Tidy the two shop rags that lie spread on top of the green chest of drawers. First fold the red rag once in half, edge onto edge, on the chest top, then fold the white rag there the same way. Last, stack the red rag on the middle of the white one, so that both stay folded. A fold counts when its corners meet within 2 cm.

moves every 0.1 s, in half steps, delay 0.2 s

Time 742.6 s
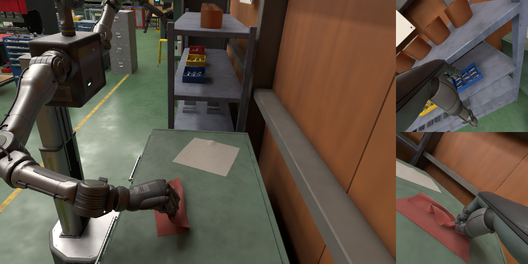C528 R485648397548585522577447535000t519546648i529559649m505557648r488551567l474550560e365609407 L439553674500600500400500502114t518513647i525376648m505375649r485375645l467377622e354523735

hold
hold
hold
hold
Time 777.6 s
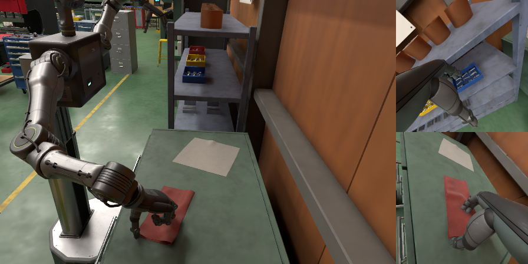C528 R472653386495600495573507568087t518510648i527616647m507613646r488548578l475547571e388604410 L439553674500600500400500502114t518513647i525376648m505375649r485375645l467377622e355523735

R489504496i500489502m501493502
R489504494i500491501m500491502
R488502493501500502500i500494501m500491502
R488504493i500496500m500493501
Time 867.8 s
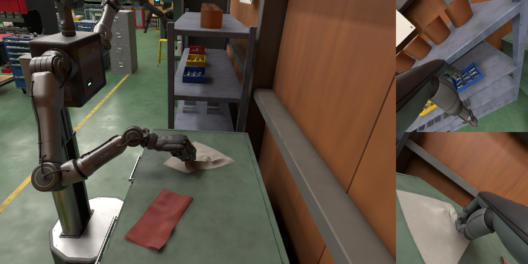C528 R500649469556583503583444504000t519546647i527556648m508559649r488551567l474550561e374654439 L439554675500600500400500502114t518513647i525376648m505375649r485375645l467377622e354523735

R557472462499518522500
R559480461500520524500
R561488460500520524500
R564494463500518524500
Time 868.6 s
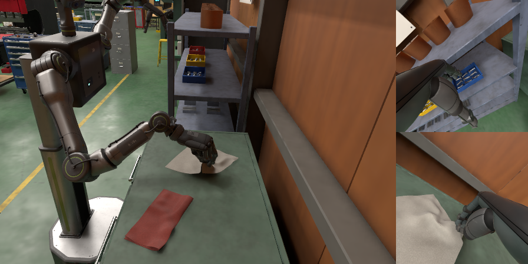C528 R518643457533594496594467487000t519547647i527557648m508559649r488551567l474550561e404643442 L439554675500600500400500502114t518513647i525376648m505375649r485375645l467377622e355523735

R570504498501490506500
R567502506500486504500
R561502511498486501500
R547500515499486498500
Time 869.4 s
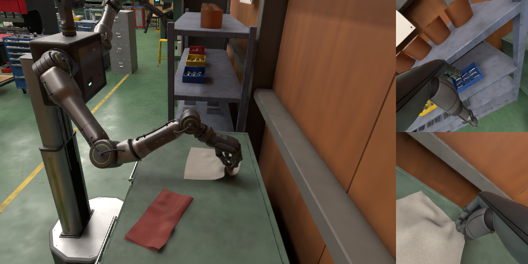C528 R539645457524597499597476497000t519547647i527557648m508559649r488551567l474550561e424634451 L439554675500600500400500502114t518513647i525376648m505375649r485375645l467377622e355524735

hold
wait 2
R482496509501500493500
R462494518499500485500
R433492531500500476500
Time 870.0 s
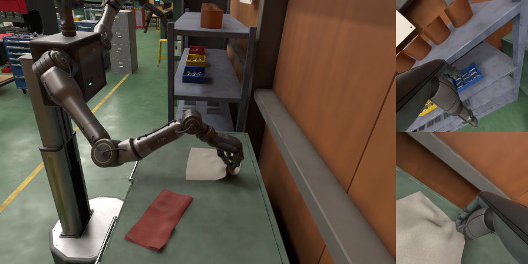C528 R540645457524597499597476498000t519547647i527557648m508559649r488551567l474550561e424634451 L439554674500600500400500502114t518513647i525376648m505375649r485375645l467377622e355524735

R411494542501500469500
R392500548501498469500m498488494
R384508550502498471500
R387512542501498478500
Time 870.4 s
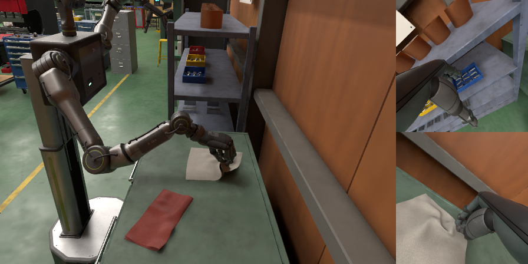C528 R533644462535594499594465498000t519547647i527557648m508559649r488551567l474550561e414641449 L439554674500600500400500502114t518513647i525376648m505375649r485375645l467377622e355524735

R398514532501500484500t501521492i497492497
R417512521
R436510515502500495500
R459506506t501522492i498490496m497487494
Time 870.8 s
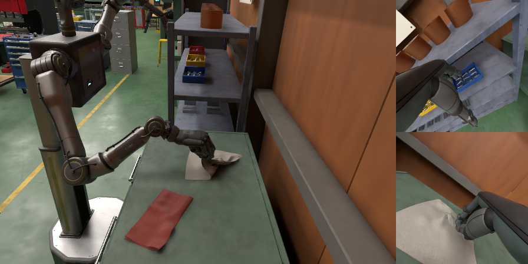C528 R515645469549587498587451498000t520547647i527557648m509559649r488551567l474550561e394653447 L439554675500600500400500502114t518513647i525376648m505375649r485375645l467377622e355523735

hold
Rt501523491
Rm496487493
hold
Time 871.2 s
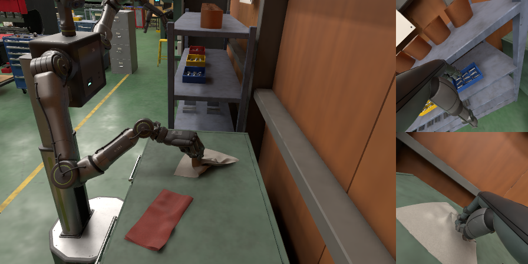C528 R507646471551586499586449498000t520546648i527556648m510559650r488551567l474550561e386656446 L439554675500600500400500502114t518513647i525376648m505375649r485375645l467377622e354523735

hold
R492506497500498496500
R489514494499498489500
R485518492499498487500
R486516493499500487500
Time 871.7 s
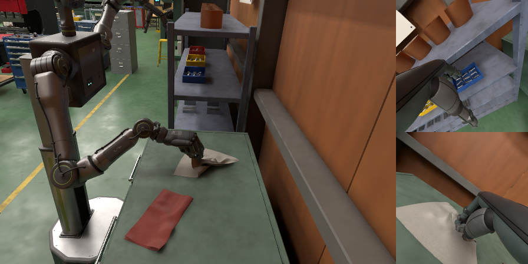C528 R507647471551586499586449498000t520546648i527556648m509558650r488551567l474550561e386656446 L439554675500600500400500502114t518513647i525376648m505375649r485375645l467377622e354523735

hold
hold
hold
hold
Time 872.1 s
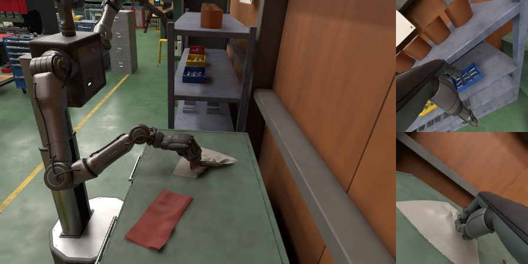C528 R505649470557582499582443499000t520546648i527556648m509558650r488551567l474550561e380658446 L439554675500600500400500502114t518513647i525376648m505375649r485375645l467377622e355523735

hold
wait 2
Rt501523491
Rt500514495i499499499m498496496r500499502l501499502
Rt499496499i502516503m500512499r500497508l501498506
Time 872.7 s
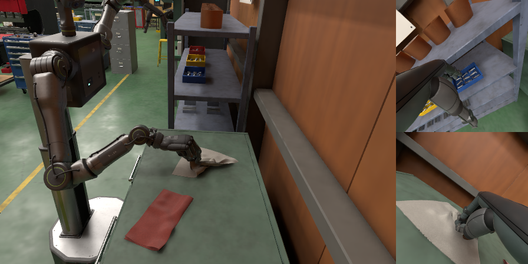C528 R505650470557582499582443499000t520546648i527556648m509558650r488551567l474550561e379659447 L439554675500600500400500502114t518513647i525376648m505375649r485375645l467377622e355523735

Rt498484500i501522501m500524500r500498506l501496507
Rt498479501i501523500m499523500r500498508l501498507
Rt499485501i500514499m498514500r500499506l500499505
Rm499503500r500499503l500500502
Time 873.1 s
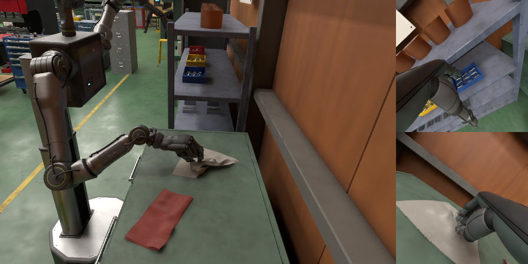C528 R505650470557582499582443499019t518538647i529573650m509576649r488549573l474547567e379658447 L439554675500600500400500502114t518513647i525376648m505375649r485375645l467377622e355523735

Rt500499500r500500501l500500501
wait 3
R499494498501500502500t500499501
R502488499501500506500
R506474499500500513500
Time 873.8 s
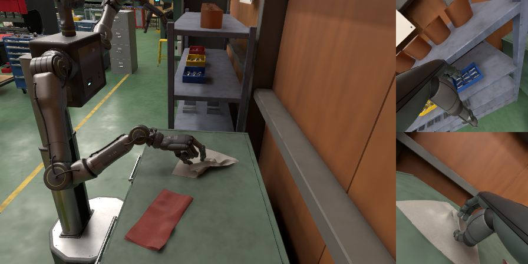C528 R505650470557582499582443499036t518529648i529583649m508583649r488548578l474546571e379658447 L439554675500600500400500502114t518513647i525376648m505375649r485375645l467377622e355523735

R516464501500500520500
R535456508499498527500
R555456514500496533500
R577460523500496538500
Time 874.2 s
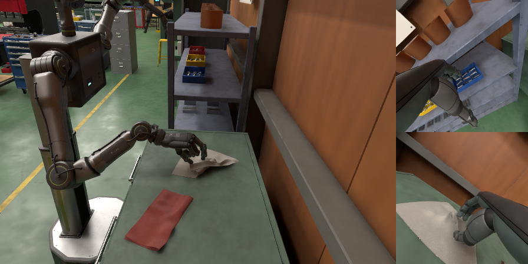C528 R506647470552585499585448499037t518528649i529583649m508583649r488548578l474546571e385655445 L439554675500600500400500502114t518513647i525376648m505375649r485375645l467377622e354523735

R594464531499494540500
R606468537499494540500t500501499
R609468539498492538500
R604470537497494537500
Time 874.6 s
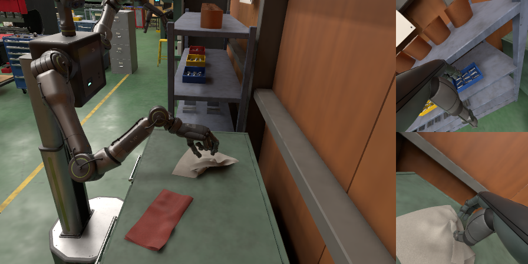C528 R517641473534594500594466500037t518528649i529583649m508583649r488548578l474546571e407647449 L439554675500600500400500502114t518513647i525376648m505375649r485375645l467377622e354523735

R593474534497494532500
R577480528499496527500
R561484522499496521500
R543488515500498513500
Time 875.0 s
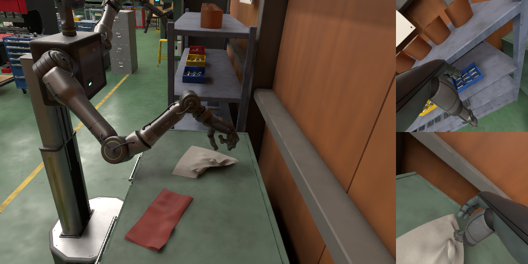C528 R534637479511599500599489505036t518529648i529583649m508583649r488548578l474546571e432633462 L439554675500600500400500502114t518513647i525376648m505375649r485375645l467377622e354523735

R528490509499498507500
R514494502499500503500
hold
R499498498
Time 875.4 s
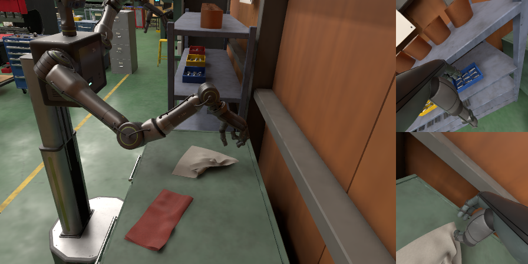C528 R543635483500600500600500507036t518529648i529583649m508583649r488548578l474546571e443623469 L439554675500600500400500502114t518513647i525376648m505375649r485375645l467377622e355524735

hold
hold
R496516495i499499500m500499500
R495534494500502500500t500505499i499497499m500497499r500500499l501500499
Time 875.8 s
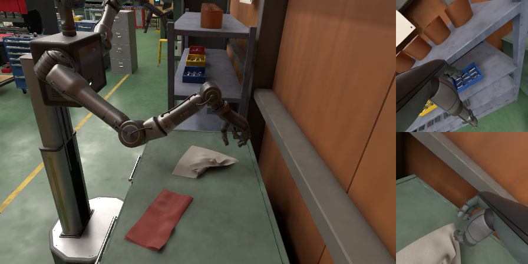C528 R543635483500600500600500507036t518529648i529583649m508583649r488548578l474546571e444622470 L439554675500600500400500502114t518513647i525376648m505375649r485375645l467377622e355524735

R494558492t500500501i500498500m500499500r500500501l501500500
R492570493t500502500i500498500m500498500r500501500
R493572494500502500500t501507499i500496500m500496499r500501498l500501498
R494562496t500499500i500501500m500501500r500500501l500500501
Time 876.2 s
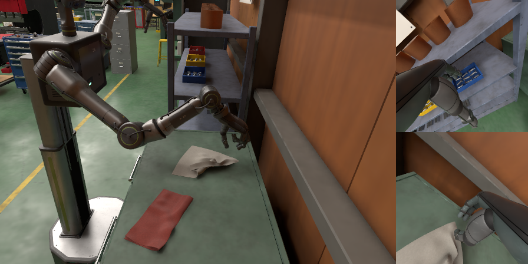C528 R543639483500600500600500506032t518531647i528581649m508581649r488548578l475546570e443625470 L439554675500600500400500502114t518513647i525376648m505375649r485375645l467377622e354524735

R496544497i500502500r500500501l500500501
R496528497m500503501
hold
R497506499
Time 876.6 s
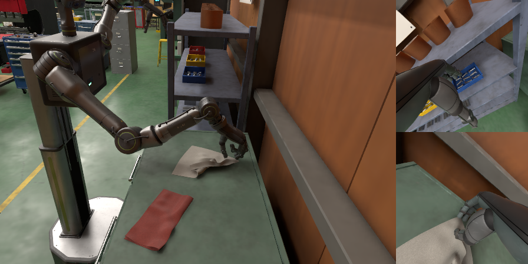C528 R543650482500600500600500505031t518532648i528581649m508581649r488548578l475546571e439630471 L439554675500600500400500502114t518513647i525376648m505375649r485375645l467377622e354523735

hold
hold
hold
hold
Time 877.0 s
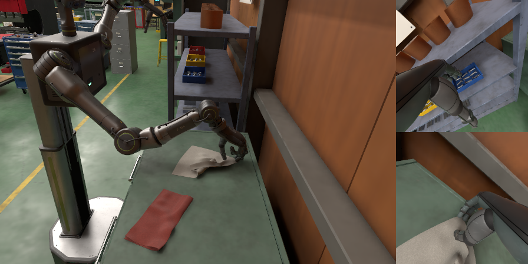C528 R543652482500600500600500505034t518530648i528581649m508582649r488548579l475546571e439631472 L439554675500600500400500502114t518513647i525376648m505375649r485375645l467377622e355524735

R496502497
R496506497
R496508497
R497510499
R497512499
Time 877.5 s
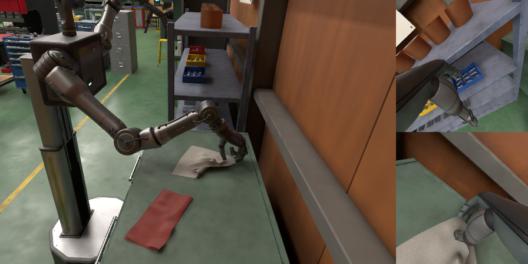C528 R543653482500600500600500505034t518530648i528581649m508582649r488548579l475546571e439631472 L439554675500600500400500502114t518513647i525376648m505375649r485375645l467377622e355524735

hold
hold
hold
Ri501501501
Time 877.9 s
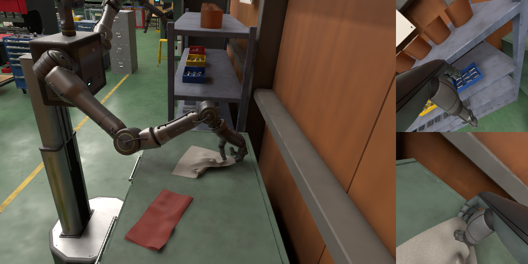C528 R543653482501600500600499505034t518530648i528581649m508581649r488548579l475546571e438632472 L439554675500600500400500502114t518513647i525376648m505375649r485375645l467377622e355524735

hold
Rt500501500
hold
R496510497t501501500
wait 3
Rt500501500i500503500
R495510498500500500500
hold
Ri500502501
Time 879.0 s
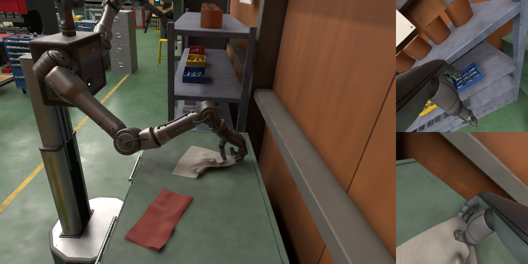C528 R543653482501600500600499505033t518530648i528581649m508581649r488548579l475546571e438632472 L439554675500600500400500502114t518513647i525376648m505375649r485375645l467377622e355524735

Rm500501500
hold
hold
Rt501500500
hold
Ri501501500m500499500
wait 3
Rt500503500i500497500m500497500
Rt500504500i500495500m500495500
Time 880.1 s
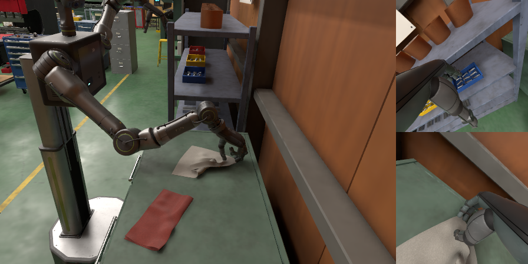C528 R543653482501600500600499505034t518530648i529582649m508582649r488548579l475546571e438632472 L439554675500600500400500502114t518513647i525376648m505375649r485375645l467377622e355523735

hold
Rt500505500i500495500m500495500
Rt500505500i500495500m500495500
Rt500506500i500495500m500495500
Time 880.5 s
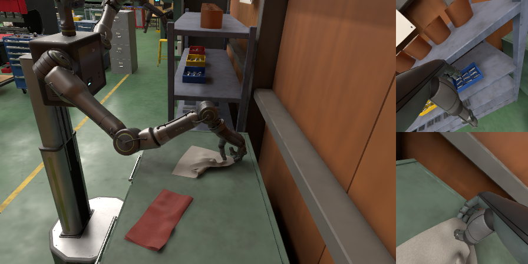C528 R542653482501600500600499505028t518531648i528577649m508577649r488548579l475546571e438632472 L439554675500600500400500502114t518513647i525376648m505375649r485375645l467377622e355523735

Rt500507499i500495500m500495500
Rt500508499i500495500m500495500
Ri500495500m500495500
Rt500505500i500496500m500495500
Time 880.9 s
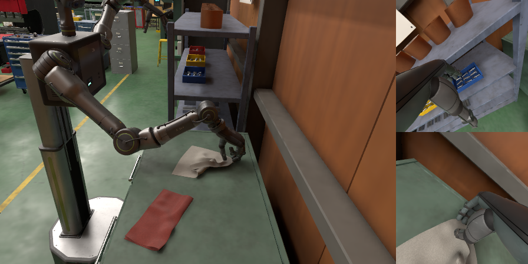C528 R542653482501600500600499505018t517534648i528570649m508571649r488548579l475546571e438632472 L438554675500600500400500502114t518513647i525376648m505375649r485375645l467377622e354523735

Rt500505500i500496500m500495500
Rt501506500i500496500m500495500
R498510496t501507500i500496500m500495500
Rt500507499i500496500m500495500
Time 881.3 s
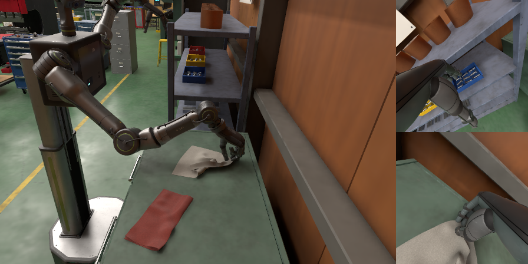C528 R542653482501600500600499505007t517539648i528565649m508564649r488548579l475546571e438632472 L439554675500600500400500502114t518513647i525376648m505375649r485375645l467377622e354523735

Rt500509499i500495500m500495500
Rt500509499i500495500
hold
Rt500508499
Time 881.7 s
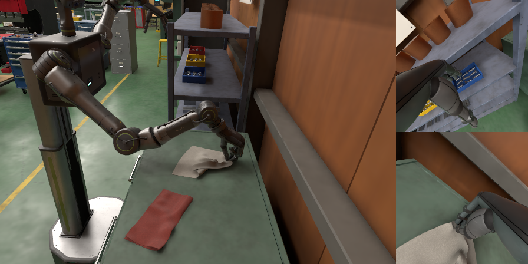C528 R543653482501600500600499505000t518544649i529559649m508558649r488548579l475546571e438632472 L439554675500600500400500502114t518513647i525376648m505375649r485375645l467377622e354523735

Rt500509499
Rt500508498i499499500m500497499
Rt501514495i498496498m499495497r500500497l500500497
Rt502519493i497492497m499493496l501500497
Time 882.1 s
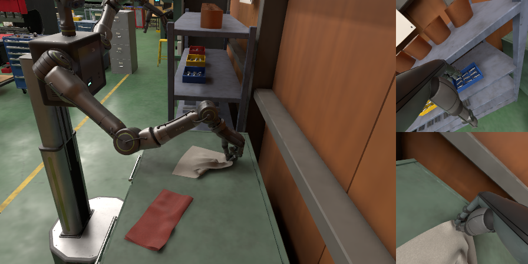C528 R542653482501600500600499505000t518547650i529558649m508558649r488548579l475546571e438632472 L438554675500600500400500502114t518513647i525376648m505375649r485375645l467377622e354523735

Rm499493496r500500496l501501497
Rr500500497l501501497
Rr500500497l501501497
Rr500500497l500501497
Rr500501497l500500497
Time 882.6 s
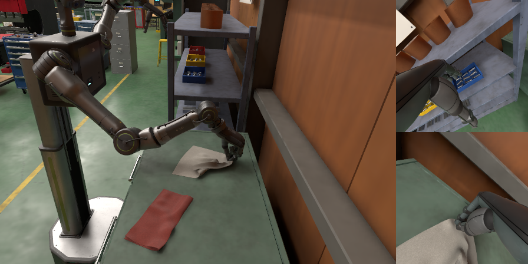C528 R543653482501600500600499505000t518549649i528558649m508556649r488548574l475547567e438632472 L439554675500600500400500502114t518513647i525376648m505375649r485375645l467377622e354523735

Rr500501497l500500497
Rr500501497l500501497
Rr499501497
hold
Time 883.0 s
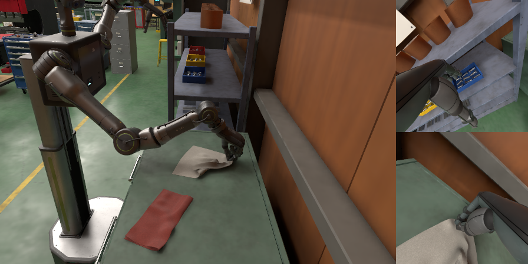C528 R543653482501600500600499505000t518549649i528558649m508556649r489549570l475548563e438632472 L439554675500600500400500502114t518513647i525376648m505375649r485375645l467377622e354523735

Rr499501498l500501499
Rr500502498
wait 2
R497498499501502497500t502524490i497490496m498491495
R495492498502502495500t502526489i496489495m498490494
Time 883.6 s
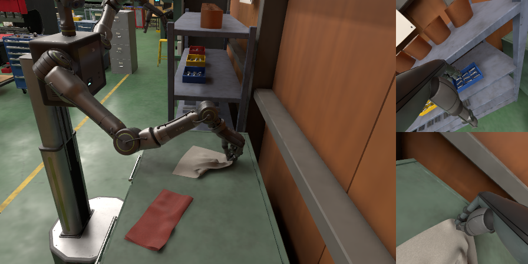C528 R543653482501600500600499505000t518549649i528558649m508556649r488551566l474550560e438632472 L439554675500600500400500502114t518513647i525376648m505375649r485375645l467377622e354523735

R491480500500504491500m499489494
R489466501501506488500
R488462503501506488500
R489470501500504491500i497488495m503492496
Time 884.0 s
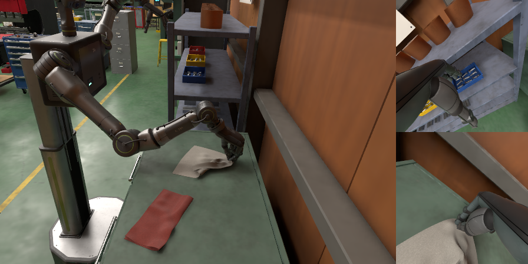C528 R542652482504600500600496504000t517552648i528558649m503554647r488551566l474550560e437633471 L439554675500600500400500502114t518513647i525376648m505375649r485375645l467377622e354523735

R494482501
Rm501491495
Rm497492495
R497498499
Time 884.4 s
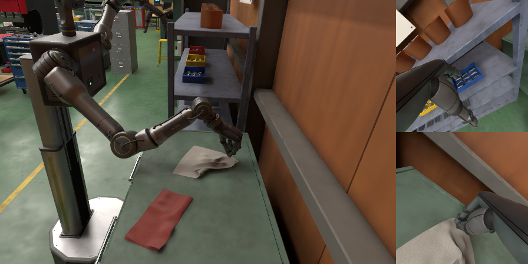C528 R541647483509600500600491501000t520552648i530559649m509554648r488551566l474550560e436634470 L439553675500600500400500502114t518513647i525376648m505375649r485375645l467377622e354523735

Rm499492495
Rt499498501i498502500m502507502r500498504l501498504
Rt499497500i499503500r500497507l501498506
Rm503507502r500498508l501498507
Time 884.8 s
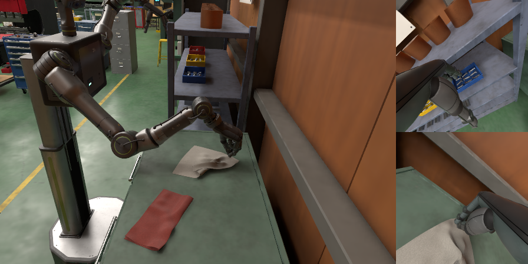C528 R541647483509600500600491501000t518553647i530559649m504553647r488551566l474550560e436634470 L439554675500600500400500502114t518513647i525376648m505375649r485375645l467377622e354523735

Ri500499500r500499506l500499505
Rt499501499i499497499m500502500
Rr500500499l501500500
R497498499502506499500t498498500i500501500m500506502r500500499l501500499
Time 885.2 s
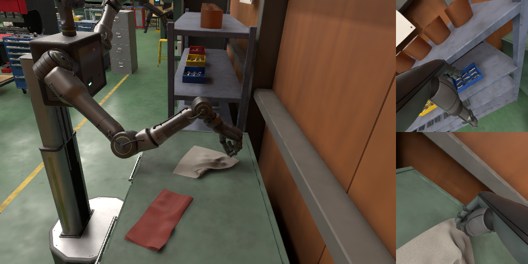C528 R541647483508600500600492501000t519552647i529563650m507558648r488548576l474547568e436634470 L439554675500600500400500502114t518513647i525376648m505375649r485375645l467377622e354523735

R498498496503512501500t498486501i503513502m500516503r500500501l501500501
R498500496501522502500t498476501i502519500m500521502r500500502l500500502
R498498496500530504500t499477500i500519500m500521500r500500503
R499498498500536504500t500486500i498512499l500500502
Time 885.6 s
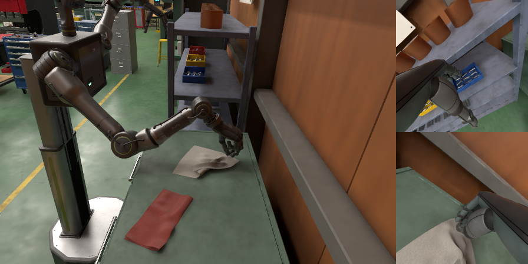C528 R541647482508600501600492497007t518544648i531570651m507569650r488548576l475547569e436634470 L439554675500600500400500502114t518513647i525376648m505375649r485375645l467377622e355524735

R499498498503540505500
R498498496503542505500
R497498495501542506500i499500499
R497498495501542506500t500501500m501499499
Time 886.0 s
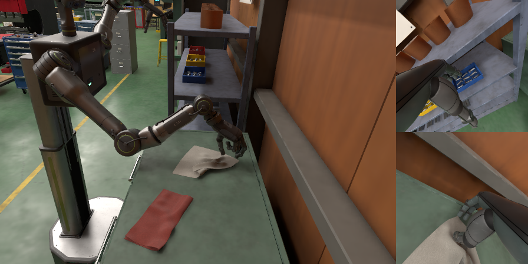C528 R541647482506600500597495477042t518526648i529585650m507586650r488548578l475547571e437635475 L439554675500600500400500502114t518513647i525376648m505375649r485375645l467377622e354524735

R500500496501542506500
R498502496501540506500
R498502496500538504500
R498506496499530503500
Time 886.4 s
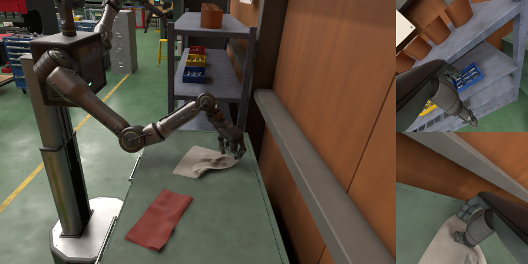C528 R541647482502600501588498453041t518526648i528585649m508585649r488548578l475547571e440633480 L439554675500600500400500502114t518513647i525376648m505375649r485375645l467377622e354523735

R498516496499522503500
R496524497501512502500
R498524496
R498518496
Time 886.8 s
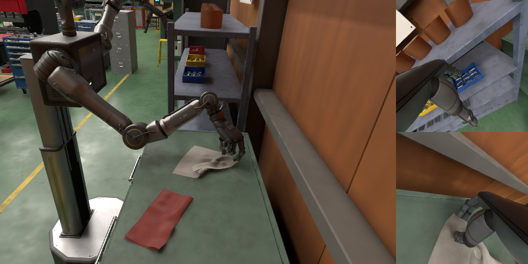C528 R541649481500600500579500439041t518526648i528585649m508585649r488548578l475547571e443632484 L439554675500600500400500502114t518513647i525376648m505375649r485375645l467377622e355524735

hold
R496502497
hold
hold
